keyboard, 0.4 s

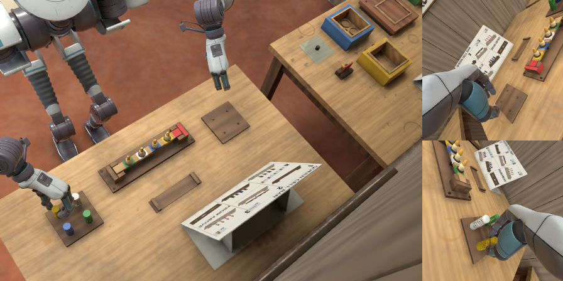R -309 1371 440, -1 95 -32, 97 -7 -23, 25, tips 22 35 154, 30 80 155, 6 80 154. L 202 1259 904, 26 96 -1, -23 7 97, 32, tips 21 -32 153, 30 -84 154, 6 -84 154. Base. Camera 1449, 12 88 46, 99 -14 0

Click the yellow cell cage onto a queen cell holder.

R> x21 thumb 0 0 -1 index 0 -6 0 middle 0 1 0
